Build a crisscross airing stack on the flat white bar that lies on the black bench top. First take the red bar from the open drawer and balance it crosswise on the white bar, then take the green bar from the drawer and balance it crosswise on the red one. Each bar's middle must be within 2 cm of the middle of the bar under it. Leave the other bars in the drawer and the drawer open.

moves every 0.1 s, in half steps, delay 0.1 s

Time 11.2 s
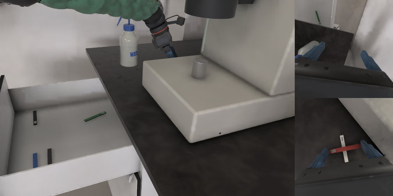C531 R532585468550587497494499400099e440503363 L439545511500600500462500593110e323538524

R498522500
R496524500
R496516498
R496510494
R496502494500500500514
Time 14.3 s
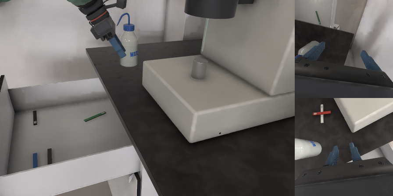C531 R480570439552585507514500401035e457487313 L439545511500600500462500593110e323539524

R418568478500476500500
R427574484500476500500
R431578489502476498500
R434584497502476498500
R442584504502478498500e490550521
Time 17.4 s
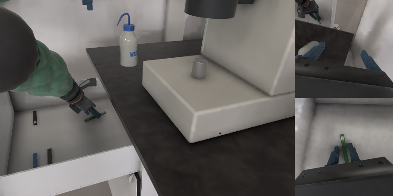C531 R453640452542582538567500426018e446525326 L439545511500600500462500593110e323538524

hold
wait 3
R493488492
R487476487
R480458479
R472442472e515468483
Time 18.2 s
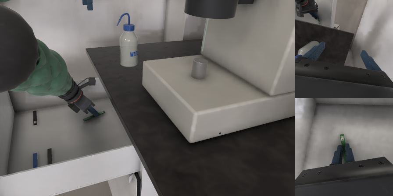C531 R452638451542582539567500426012e447524324 L439545511500600500462500593110e323538524

R465424465
R463412459
R469406456
R475400460
R485398465
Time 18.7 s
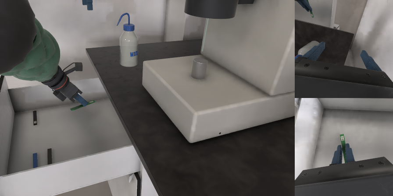C531 R444618442542582539567500426012e452512314 L439545511500600500462500593110e323538524

R496402470
R510404477
R523410484
R536416495
R548422502e506442498
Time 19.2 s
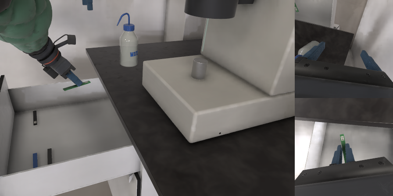C531 R444593435542582539567500426012e456495304 L439545511500600500462500593110e323538524

R561430509
R573432516
R580446524
R590452529
R595460533500504498500
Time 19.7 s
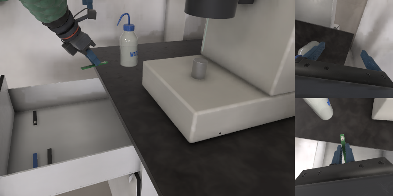C531 R460576438542582538567500426012e458481302 L439545511500600500462500593110e323538524

R597466537502510498500
R599476539502522500500
R601484536500532500500e496510577
R597490537500538498500e491516589 Le514502495
R599496541500540498500e487528597
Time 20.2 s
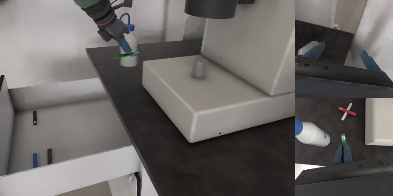C531 R489568450547582532556500417000e457477313 L439545511500600500462500593110e323539524

R597500539500538498500e482530600
R469498484500490500500e501512488 L498498494
Re506496451 L498492496
Le514506495
R494494500e496512522 L496490498
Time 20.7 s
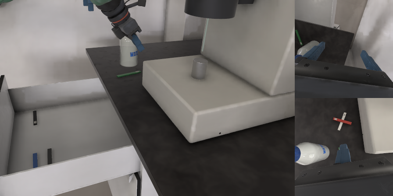C531 R497568453550582526546500411000e457478318 L439546511499600500462500593110e323538524

R498508496 L500506500e516508495
Re499508510
R498506496 L500504496e516510495
R500492498500500500514e499510512 L500490496e510490493
R494498494500500500509
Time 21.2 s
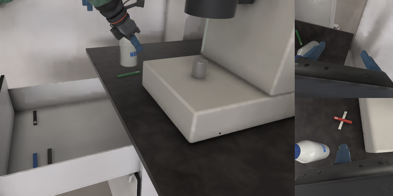C531 R497569453550582527547500412000e457478319 L439546511500600500462500593110e323540525

R483520493500500500516
R476532498
R470544502500500500518 L500498500
R466552503498498502500
R464552503498496506508
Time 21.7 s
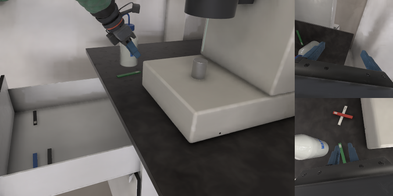C531 R493575453550582526547500412026e456483320 L439545511500600500462500593110e323538525

R468544500497494508500
R474530500495492508500
R480522500496494506500
R490512499498498504500
R496504498
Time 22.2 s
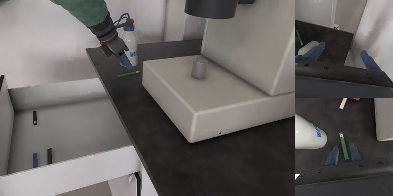C531 R485586454544586526551500414034e456489322 L439545511500600500462500593110e323538525

hold
hold
R506508502500498500500e495512518
R512520505500496500500e494520525
R513522507500496500500e492528529
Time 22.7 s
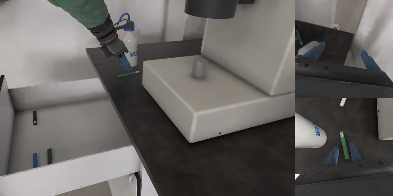C531 R485588455542587526552500415034e455489323 L439545511500600500462500593110e323538525

R508518505e492524527
R506512502
R500506500
hold
hold
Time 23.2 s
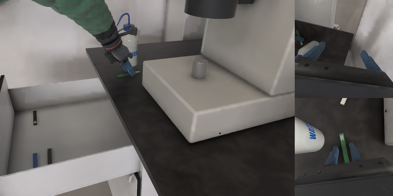C531 R488593456542587526553500416034e455492326 L439545511500600500462500593110e323538524

R500498496500500500466
hold
hold
hold
hold
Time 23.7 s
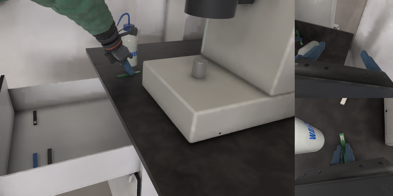C531 R488593456542587526554500416012e455492326 L439545511500600500462500593110e323538524

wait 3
R494486494
R491476491
R495462488
R501452488
R519448490500506500500
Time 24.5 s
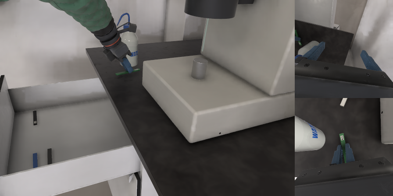C531 R487589455542587526554500416012e455490324 L439545511500600500462500593110e323538524

R534450493500512500500
R546458500500516500500
R557464506500520500500
R563470511500524500500e490502549
R565478515502526498500
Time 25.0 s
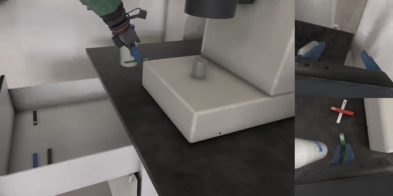C531 R497578455544587521543500410012e456485325 L439545511500600500462500593110e323538525

R572486521500528498500
R574496524500528498500
R576502526500528498500
R572512527500528498500
R564518525500526498500e453550616
